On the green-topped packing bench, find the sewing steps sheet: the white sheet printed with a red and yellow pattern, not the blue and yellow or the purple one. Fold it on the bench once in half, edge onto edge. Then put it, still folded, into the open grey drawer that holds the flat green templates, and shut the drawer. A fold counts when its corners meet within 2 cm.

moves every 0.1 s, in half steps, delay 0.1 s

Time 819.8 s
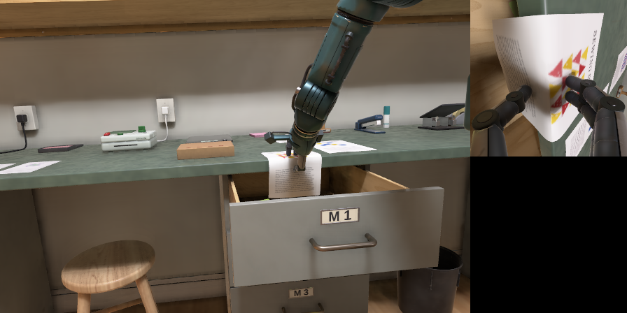C510 R532540437495568573495426567035t500475623i510524624m490524624e557459366

R503504500t500506499i500496499m500496499
R503502497
R503500497e494484506
R504500499e493482510
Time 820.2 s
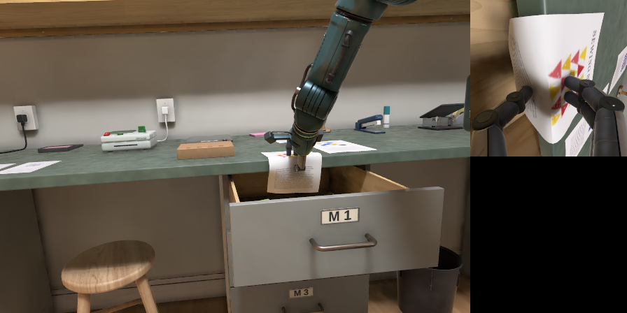C510 R532540437495568573495427568029t500478622i510522623m490522623e556457367

R503500500t500503499i500497499m500497499
hold
Rt500502500
hold
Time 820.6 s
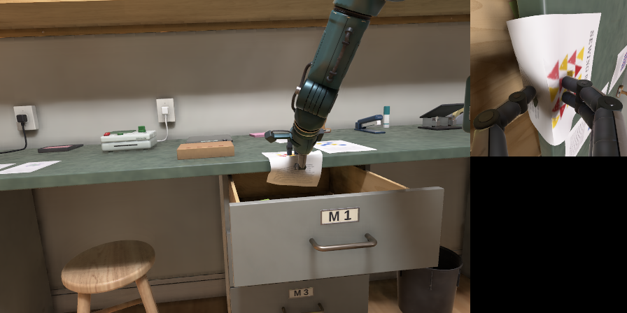C510 R533539437495568573495427568026t500480621i510519623m490520623e556456367

hold
Rt500502500m500498500
Ri500499500
R503502500
R501500499
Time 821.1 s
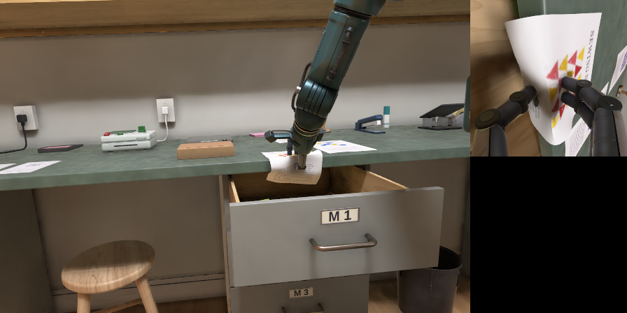C510 R533539437495568573495427568025t500480622i510519622m490519623e556456367

R501500499t500503500i500499500m500498500
R503498497i500499500
R503498497i500498500m500498500
R501498496t500502499e494484503
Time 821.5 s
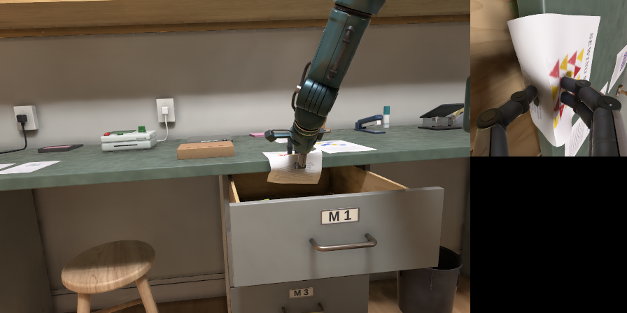C510 R533538436495568573495427568022t500482622i510518622m490518623e556455367

R501498496t500502499i500498500m500498499e494482503
R503498497m500498500e497484500
R503498494e496484501
R503498494
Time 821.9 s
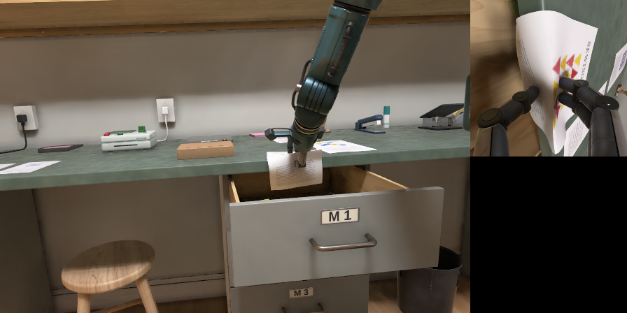C510 R533538435495568573495427568018t500484621i510516622m490516622e556453367

R503498497t500501500i500499500
R503498497
R503500497t500501500m500499500
Rt500501500i500499500
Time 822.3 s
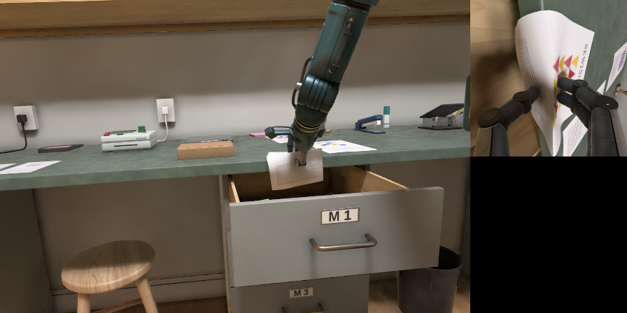C510 R533537435495568573495427568017t500484621i510515622m490515623e555452367

hold
Rt500501500m500499500
Rt500501500i500499500
Rt500504499i500497499m500497499
Rt500504499m500496499
Rt500504499i500497499
Rt500503499i500497500m500497499
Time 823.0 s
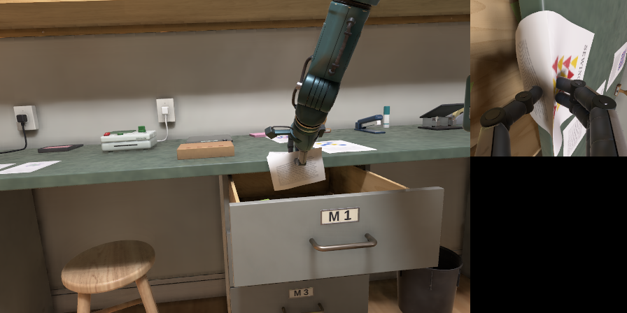C510 R533537434495568573495427568011t500488621i510512622m490512622e555452367

hold
Rt500502500i500498500m500498500
Rt500502500i500498500m500498500
Rt500502500
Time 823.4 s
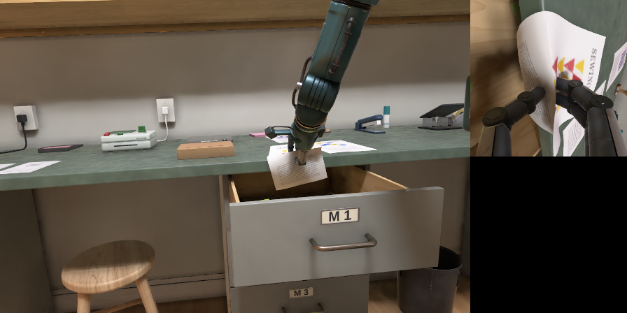C510 R533537434495568573495427568006t500490620i510510622m490510622e555452367

Rt500503500i500498500m500498500
Rm500497499
Rt500503499i500497499
Rt500503499m500496499
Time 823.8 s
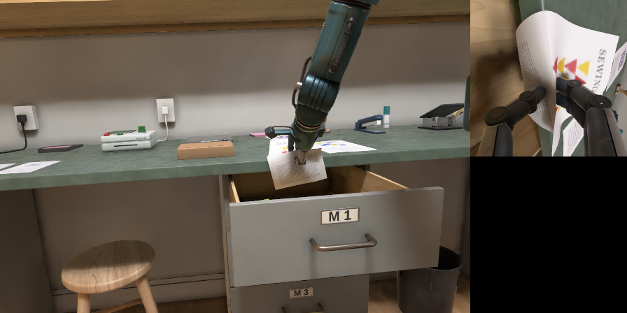C510 R533537434495568573495427568004t500491621i510509622m490510622e555452367

hold
hold
hold
Rt500502499i500498500
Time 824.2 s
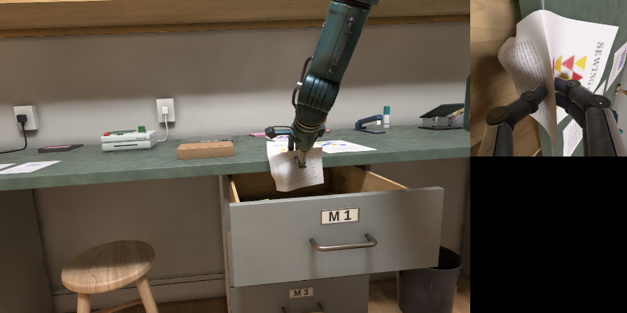C510 R533537434495568573495427568000t500493620i510508621m490507622e555452367

Rm500498500
hold
hold
Rt500502500i500498500
R503500500m500498499
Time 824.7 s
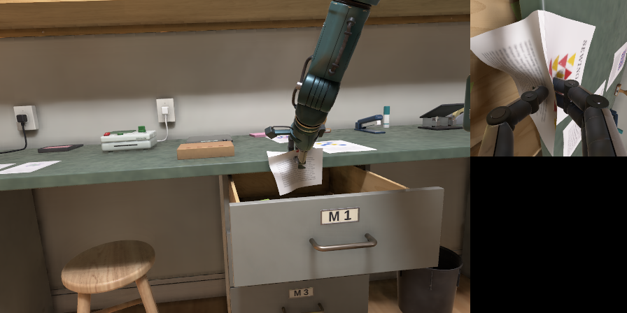C510 R533537434495568573495427568000t500493620i510507621m490507622e555452367

R504496496
R503490492t500503499i500498499m500497499
R503482489
R503472489497500500500t500503499i500497499e500460494
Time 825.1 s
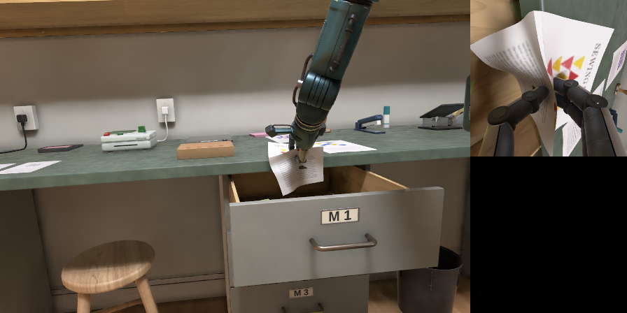C510 R533535433495568573495427568000t500493621i510506622m490507622e556450366

R503466489490500501500e500444506
R504464496483500500500e506438511
R506460503477498497500e511440517
R501458507475498497500t500504499m500496499
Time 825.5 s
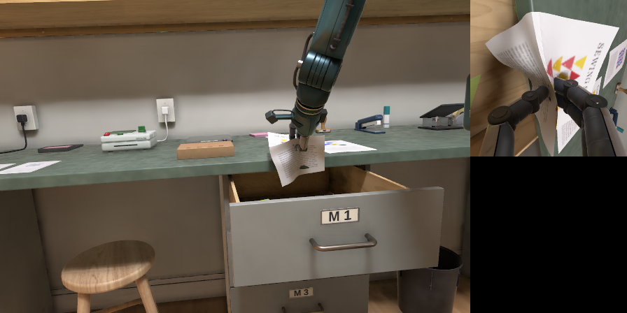C510 R533527431495574567494433574000t500493621i510506622m490507622e557437367

R500460511476498498500
R503462517477500497500
R504464521477500497500
R503470520479498498500t500504498i500496499
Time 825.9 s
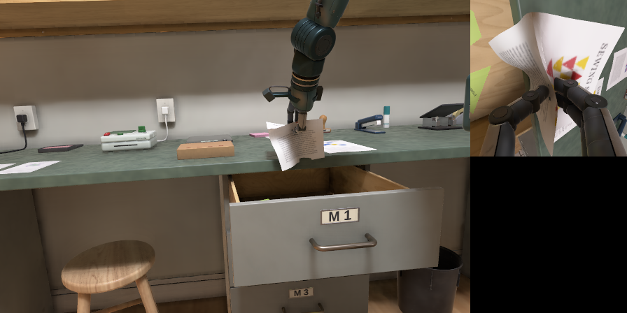C510 R533518434496584554493445583000t500494621i510506622m490507623e560429374

R500478514483498500500
R500488506487500501500m500495498
R500494500
hold
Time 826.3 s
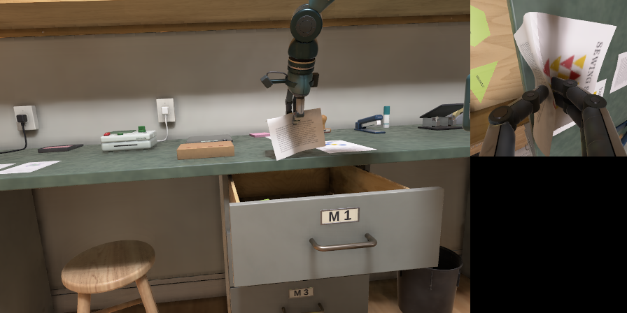C510 R533513437496590543492457590000t500493621i510506622m490507623e565426380

hold
hold
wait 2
R504502496
hold
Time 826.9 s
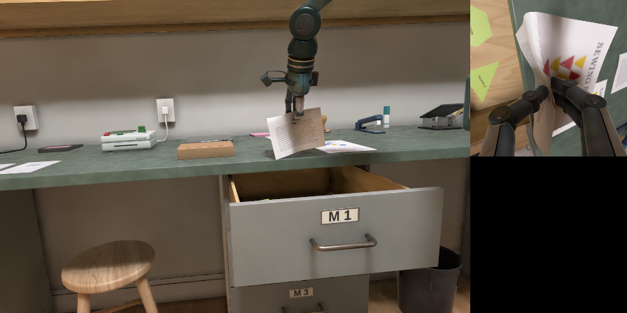C510 R532513437496590542492457590000t500493621i510506623m490506623e565426380

hold
hold
hold
R500500514506500500500
R498500533508500500500
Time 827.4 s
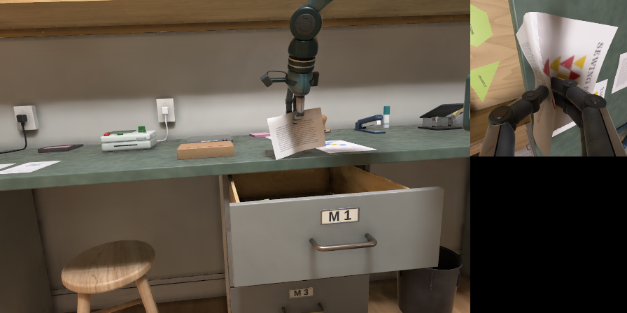C510 R533513437496590543492457590000t500493621i510506623m490506623e565425380

R498500547513500501500
R498500558517500503500
R495506561517500503500
R495514561513500501500
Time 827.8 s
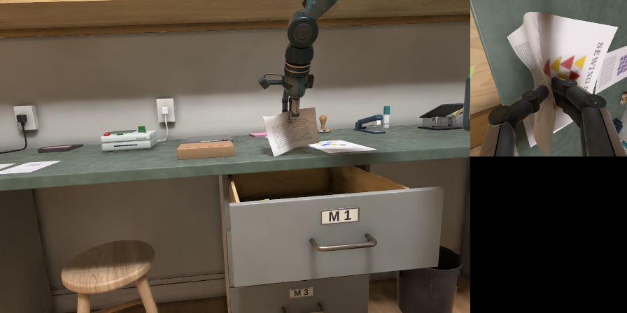C510 R532513449495585552493448585000t500493621i510506622m490506623e564429384

R497516548510500501500
R498514533508500500500
R500508514
hold
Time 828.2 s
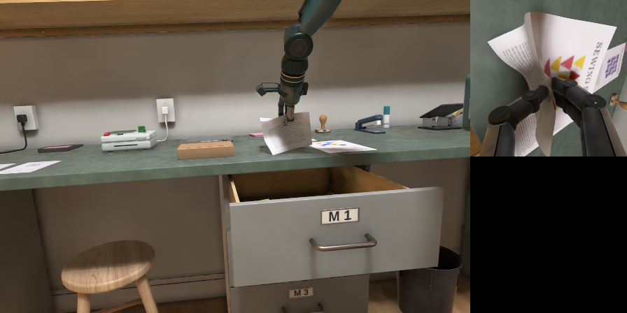C510 R531516459496582557493443582000t500493621i510506622m490506623e562435390

hold
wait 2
Rt500496501i500503500m500503500
hold
Ri500504501
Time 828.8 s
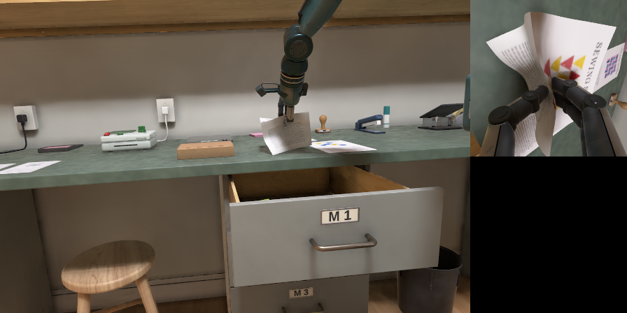C510 R531516459495582557493442581000t500493621i510506622m490507623e562436390

hold
hold
hold
hold
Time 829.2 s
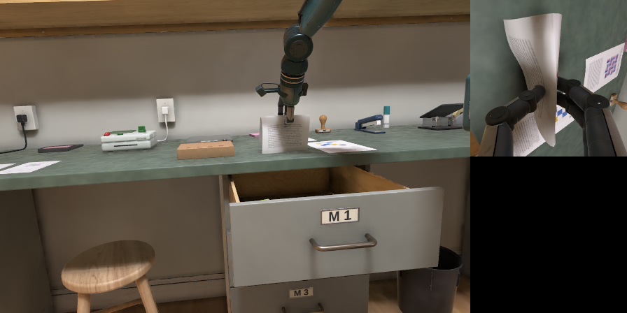C510 R531516459495582557493442581006t500490622i510509623m490509623e562436390

hold
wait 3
R504506493
R506514486
R506520480
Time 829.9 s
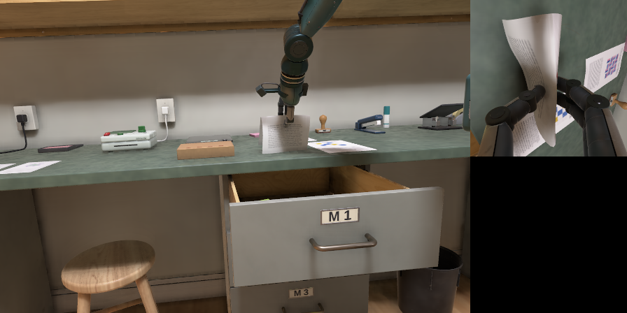C510 R531516459496582557493442581006t500490622i510510623m490509623e562436390

R506524477
R507526476494500500500
R507528479489500500500
R510528482483500500500
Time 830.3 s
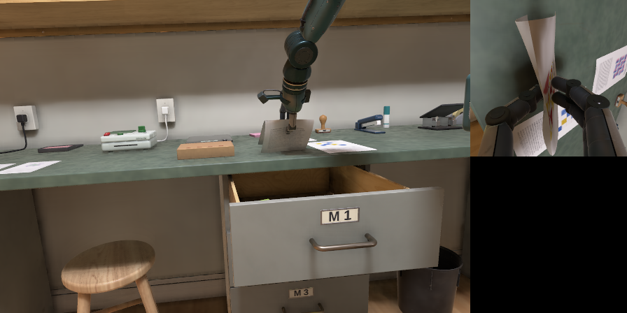C510 R531521454495583555493445583006t500489622i510510623m490509623e561437389

R507528482479500498500
R507526484472500497500
R506526486467500496500
R506524489466500497500
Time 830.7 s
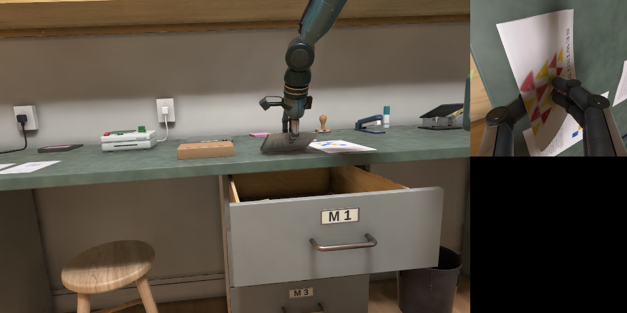C510 R533527451497591542492458590006t500489622i510510623m490509623e562438394

R503522489466500500500
R503516492472498500500
R503510494480498500500
R501506496489500500500
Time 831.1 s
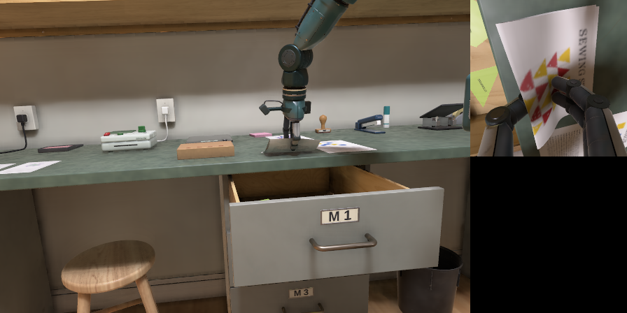C510 R533532449499598519491481598006t500489622i510510623m490509623e564444401

hold
hold
hold
hold
R503504503496500499500
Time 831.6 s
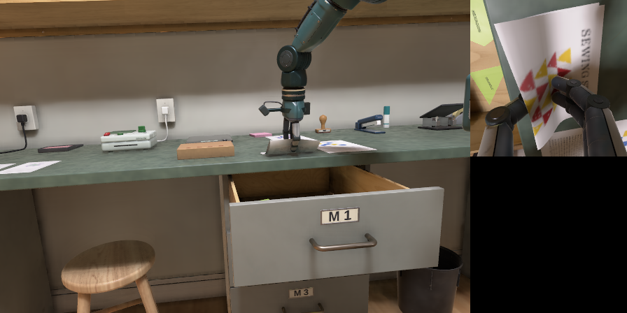C510 R533532448499599514491486599006t500489622i510510623m490509623e565446402

R503506503490500499500
R503508506483500500500
R501508507480500500500
R503508506483500500500
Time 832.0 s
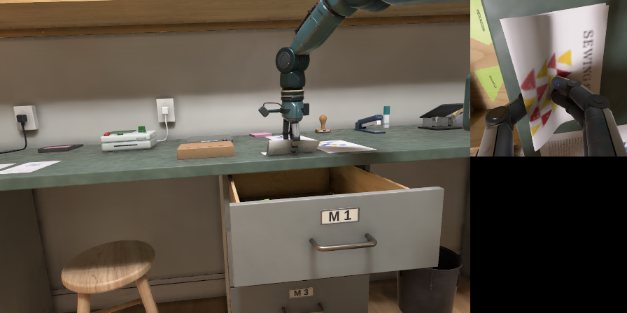C510 R533533449500600506491494599006t500489622i510510623m490509623e565451405

R503506503487500499500
hold
hold
hold
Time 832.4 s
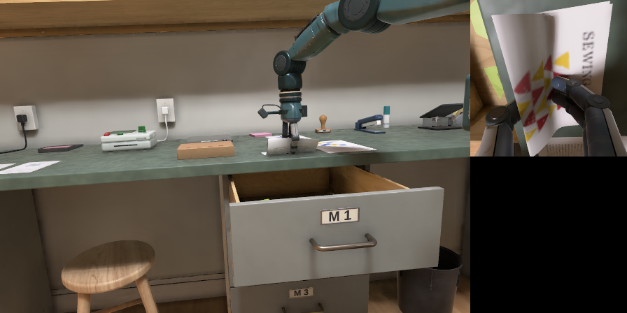C510 R533534450501600497491503600006t500489622i510510623m490509623e566459408

Rt500497500
Rt500496501
Rt500493502
Rt500493502
Rt500493502
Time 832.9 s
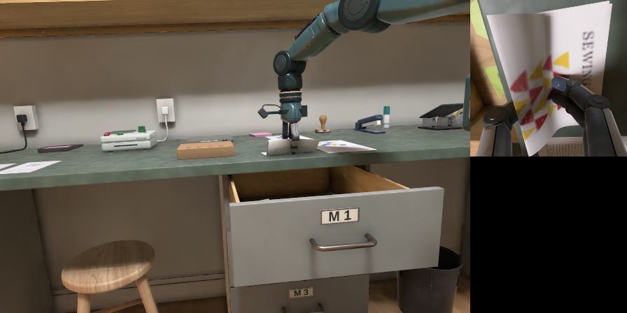C510 R533534450501600497491503600010t500486623i510510623m490509623e566459408

Rt500493501
Rt500493501
Rt500493501
Rt500493501
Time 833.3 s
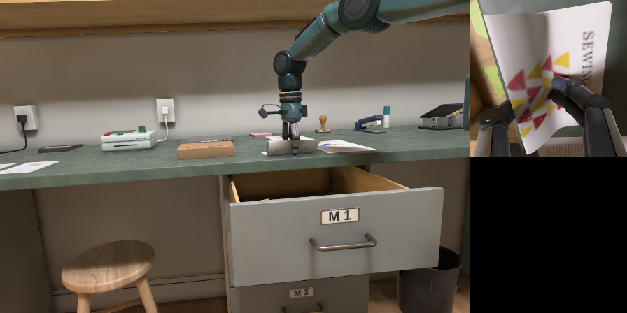C510 R533534450501600497491503600018t500477625i510510623m490509623e566459408

Rt500493501
Rt500493501
Rt500493500
R503502497499500501500t500493500
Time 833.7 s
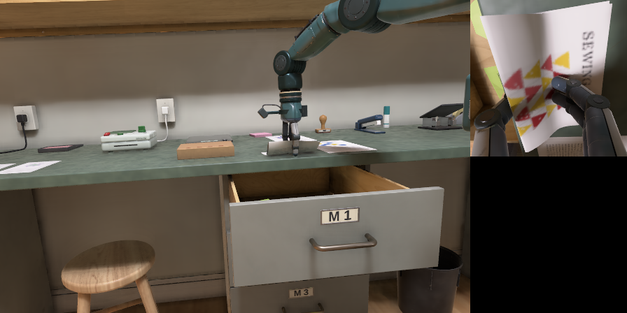C510 R533534450500600497491503600026t500469626i510510623m490509623e566459408

R503502497496500507500t500493500
R504500499494500514500t500493500
R506498500491498520500t500493500
R508498500487498524500t500493499
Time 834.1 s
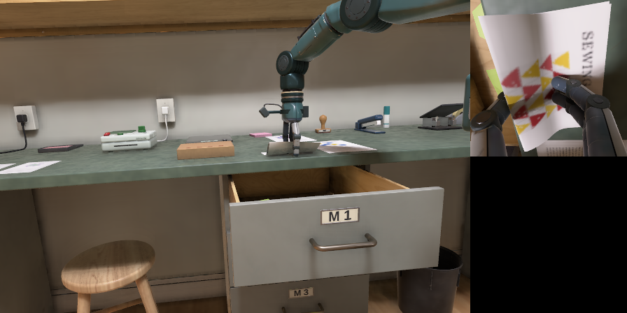C510 R533535450495600494491505599034t500461626i510510623m490509623e567458409

R508498500484498527500t500493499
R506500500484498527500t500493499
R506498500483496525500t500494499
R507498501482494524500t500495499
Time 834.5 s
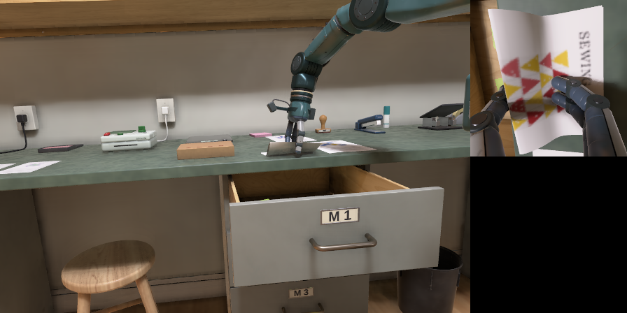C510 R534534450475595482487515598043t500452625i510510623m490509623e576460415

R504500501484496521500t500496499
R504500499489498514500
Rt500498500m500500501
Rt500498500
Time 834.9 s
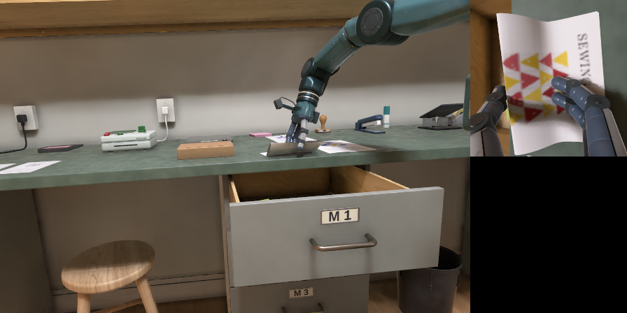C510 R534534451464589472482523596048t500448624i510510623m490509623e579465417

hold
R503502497t500498500
Rt500498500m500501500
Rt500499500
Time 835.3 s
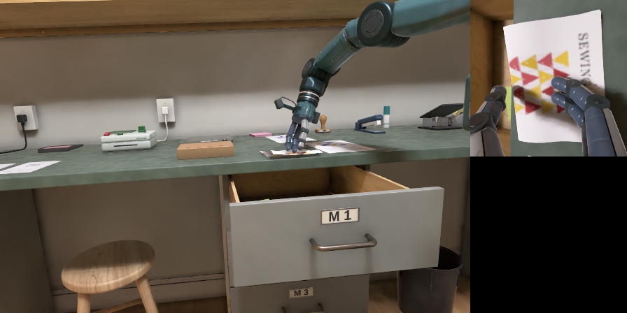C510 R534533451463589471482523596050t500446624i510510623m490509623e579466418

Rt500498500m500502500
Rt500498500m500503500
Rt500498500
Rt500497499m500503501
Rt500496499
Rm500500501
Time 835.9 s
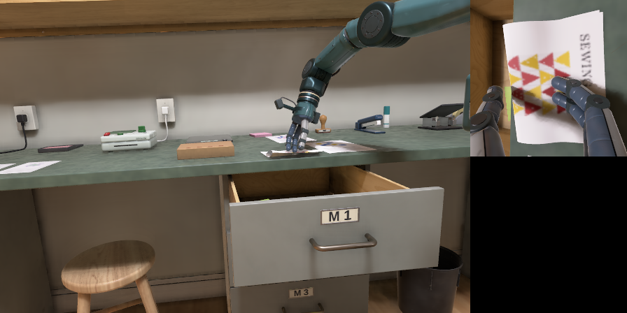C510 R534534451464589471482523596054t500441624i510510623m490510622e579466418

Rt500497499m500499501
Rt500496499m500498501
R503502497499498501500t500496499
Rt500496498
Rt500495498m500502501
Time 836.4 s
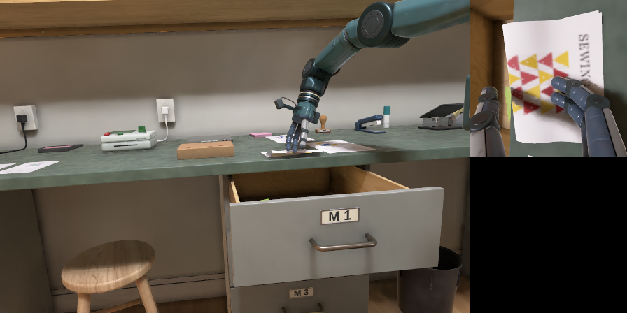C510 R535533451463588471481524595059t500435622i510510623m490508623e580466418

R500500497t500497498m500503500
Rt500497498m500502500
Rm500502500
Rt500498499m500503500
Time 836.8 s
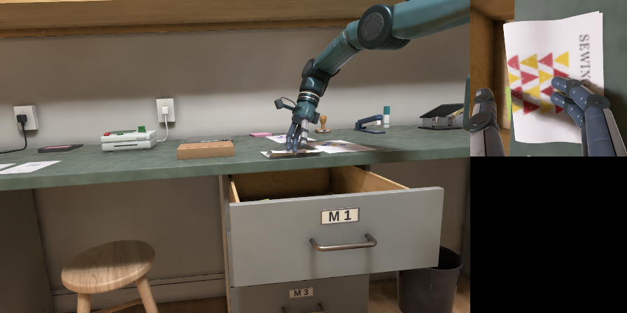C510 R534534451463588470481524595063t500432620i510510623m490508623e580467418

Rt500499500
Rm500503500
Rm500503501
Rm500501501
Rt500499499m500500501
Rt500498499m500499501
Rt500499499m500498500
R503502497t500499499m500498500
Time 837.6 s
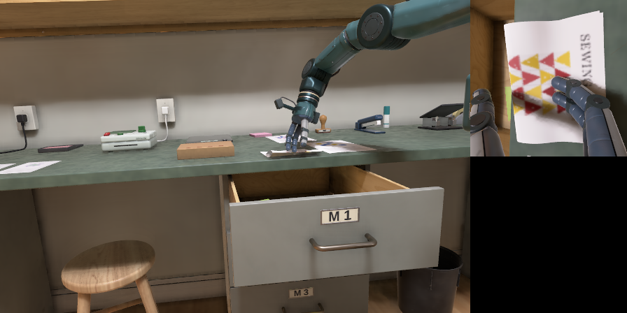C510 R534533451463588471481524595066t500429619i510510623m490509623e580467418

Rt500499499
Rm500500501
Rt500501500m500502501
Rm500504501
Rt500502501m500503500
Rt500504502
Rm500503500
hold
Rt500502501m500504501
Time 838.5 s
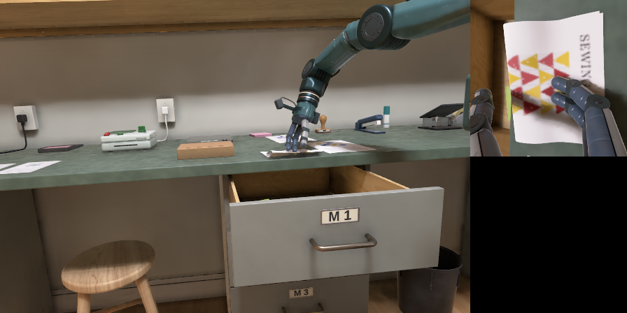C510 R534534451463588471481524595063t500432620i510510623m490509622e580467418

R501500499503502494500
R500500497507502487500t500502500m500501501
R497502497510502479500m500499501
R497504497510502473500t500502500m500498500
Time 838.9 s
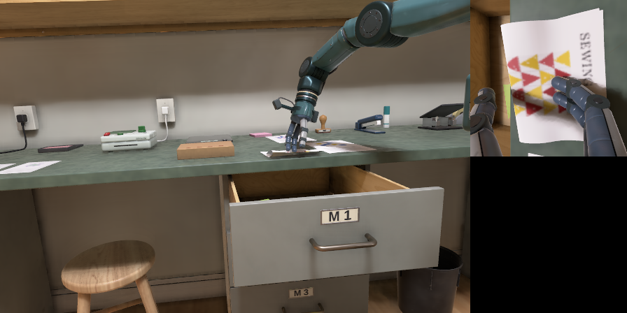C510 R534534451472593475484521596061t500435620i510510623m490510623e577466416

R497504497514502472500t500504501m500498500
R497504497519502473500t500505502
R499504499523504477500t500505502
R499504499526504480500t500504501m500501501
